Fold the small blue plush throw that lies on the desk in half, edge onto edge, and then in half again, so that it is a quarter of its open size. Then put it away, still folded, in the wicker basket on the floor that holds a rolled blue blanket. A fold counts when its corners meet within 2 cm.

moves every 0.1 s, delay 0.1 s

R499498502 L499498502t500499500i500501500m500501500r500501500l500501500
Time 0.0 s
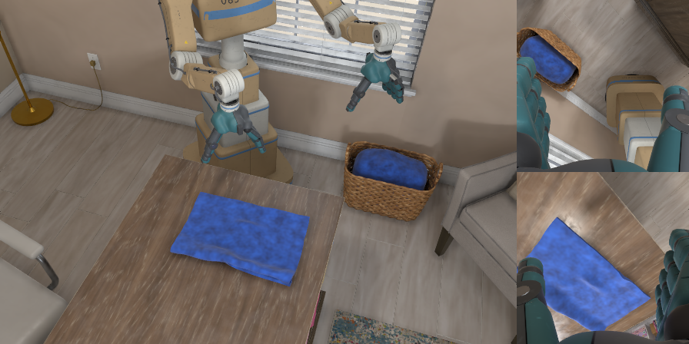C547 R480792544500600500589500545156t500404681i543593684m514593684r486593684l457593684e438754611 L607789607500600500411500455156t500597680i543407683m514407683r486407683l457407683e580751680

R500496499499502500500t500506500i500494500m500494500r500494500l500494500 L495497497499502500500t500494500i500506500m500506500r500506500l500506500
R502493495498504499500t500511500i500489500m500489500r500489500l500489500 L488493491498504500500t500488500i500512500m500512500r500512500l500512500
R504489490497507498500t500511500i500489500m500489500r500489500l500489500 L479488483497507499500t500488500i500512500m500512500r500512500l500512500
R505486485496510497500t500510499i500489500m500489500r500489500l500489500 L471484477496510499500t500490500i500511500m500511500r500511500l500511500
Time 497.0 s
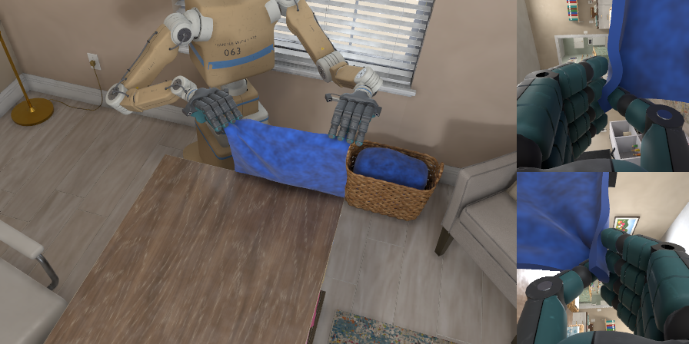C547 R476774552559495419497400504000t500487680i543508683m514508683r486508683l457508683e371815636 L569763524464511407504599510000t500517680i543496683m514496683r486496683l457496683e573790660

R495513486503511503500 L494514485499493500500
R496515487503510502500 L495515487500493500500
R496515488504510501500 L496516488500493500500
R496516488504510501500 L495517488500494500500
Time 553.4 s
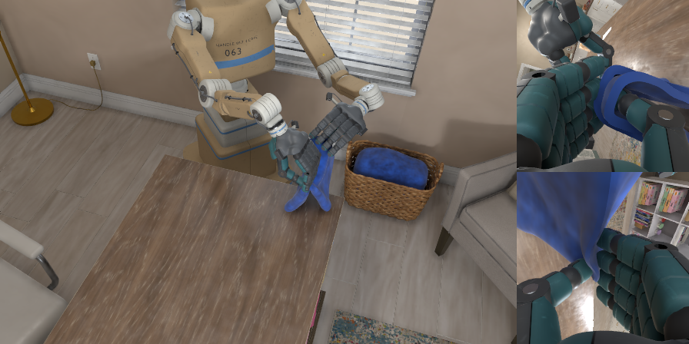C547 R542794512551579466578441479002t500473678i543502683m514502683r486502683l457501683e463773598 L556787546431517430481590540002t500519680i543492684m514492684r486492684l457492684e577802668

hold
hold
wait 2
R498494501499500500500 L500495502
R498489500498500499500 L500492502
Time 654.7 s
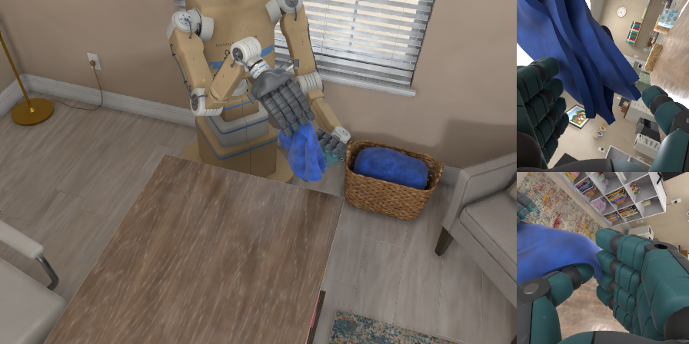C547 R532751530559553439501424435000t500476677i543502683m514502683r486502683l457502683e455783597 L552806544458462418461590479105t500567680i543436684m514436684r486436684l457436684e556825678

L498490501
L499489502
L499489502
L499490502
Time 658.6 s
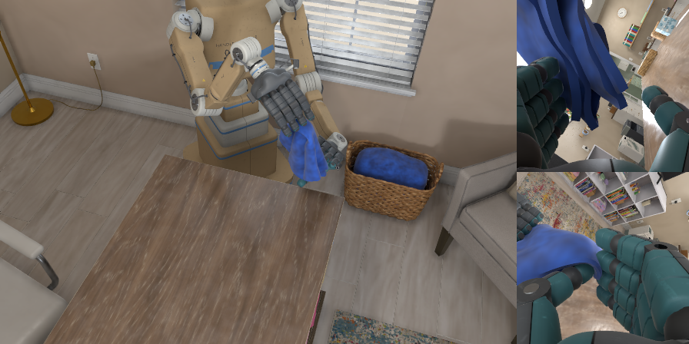C547 R532751530559553438501424435000t500476677i543502683m514502683r486502683l457502683e455783597 L549810538459463417447584489105t500567680i543436684m514436684r486436684l457436684e555821673

L503499498505503509500
L503499498505503509500
L503499499506503510500
L502498499506503510500
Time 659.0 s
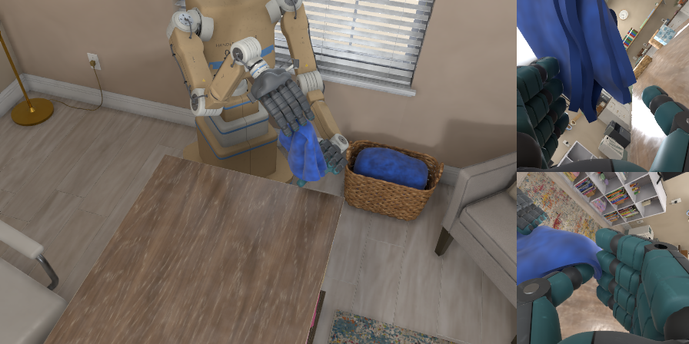C547 R532751530559553438501424435000t500476677i543502683m514502683r486502683l457502683e455783597 L551811536460464416435576498105t500567680i543436684m514436684r486436684l457436684e556818671

L502497499505503509500
L502497499505503509500
L502498499505503510500
L501496500505503510500
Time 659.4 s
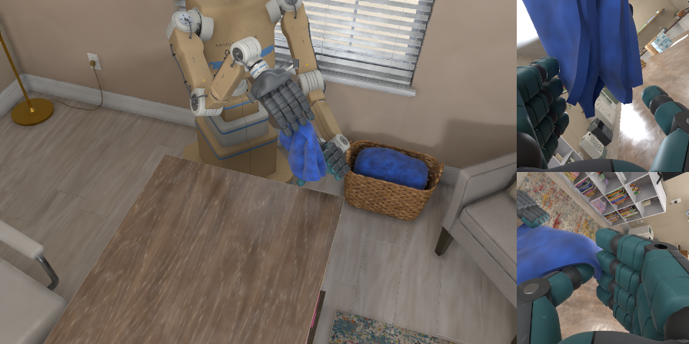C547 R532751530559553438501424435000t500476677i543502683m514502683r486502683l457502683e455783597 L552811534461465415425565508105t500567680i543436684m514436684r486436684l457436684e556817669

L502492501504503508500
L502489501503502506500
L502486502502501503500
L501486503
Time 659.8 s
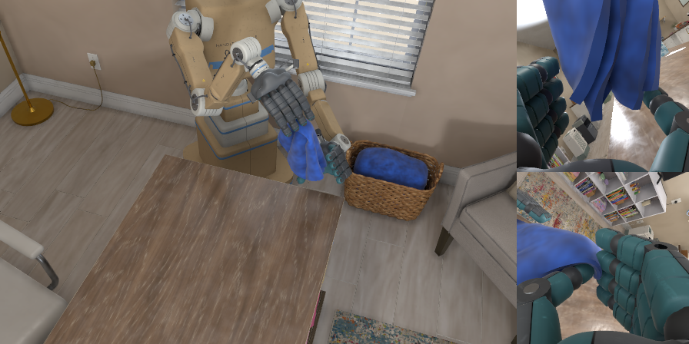C547 R532751530559553439501424435000t500476677i543502683m514502683r486502683l457502683e455783597 L553809533461465414418555515105t500567680i543436684m514436684r486436684l457436684e557816669

L500490504500500500500
hold
hold
hold
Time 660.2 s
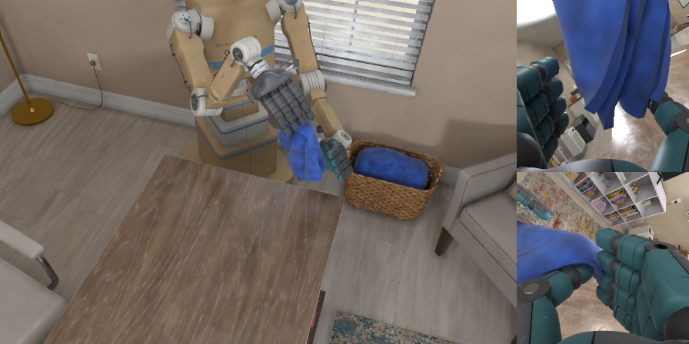C547 R532751530559553439501424435000t500476677i543502683m514502683r486502683l457502683e455783597 L554806533461466414418555515105t500567680i543436684m514436684r486436684l457436684e557817670

hold
hold
hold
hold
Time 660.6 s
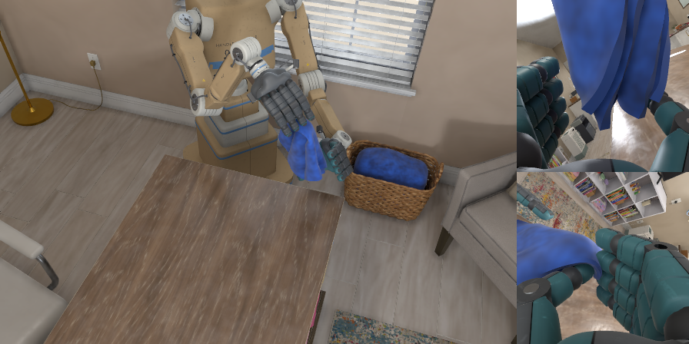C547 R532751530559553439501424435000t500476677i543502683m514502683r486502683l457502683e455783597 L554806533461466414418555515105t500567680i543436684m514436684r486436684l457436684e557817670

hold
hold
hold
hold
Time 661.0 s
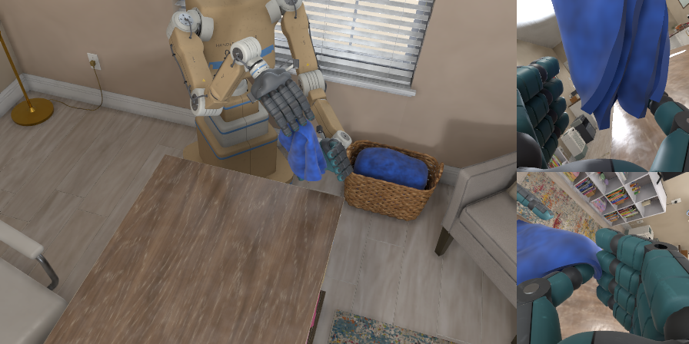C547 R532751530559553439501424435000t500476677i543502683m514502683r486502683l457502683e455783597 L554806533461466414418555515105t500567680i543436684m514436684r486436684l457436684e557817670

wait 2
L501496503
L503495503
L505495504
L506495505
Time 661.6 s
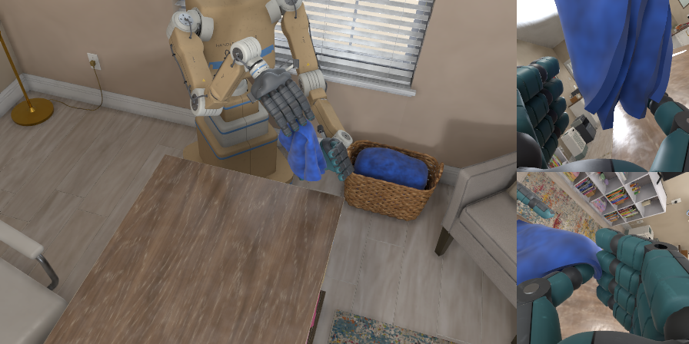C547 R532751530559553439501424435000t500476677i543502683m514502683r486502683l457502683e455783597 L555806533461466414418555515105t500567680i543436684m514436684r486436684l457436684e558817670

L506494505
L506494504
L506494504
L505494504
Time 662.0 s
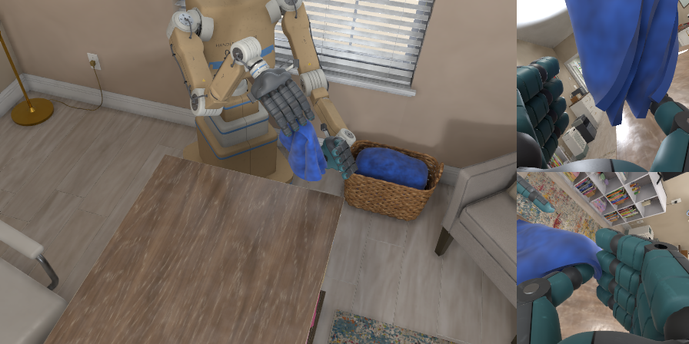C547 R532751530559553439501424435000t500476677i543502683m514502683r486502683l457502683e455783597 L558804534461466414418555515105t500567680i543436684m514436684r486436684l457436684e560816670

L504495504
L504496504
hold
hold
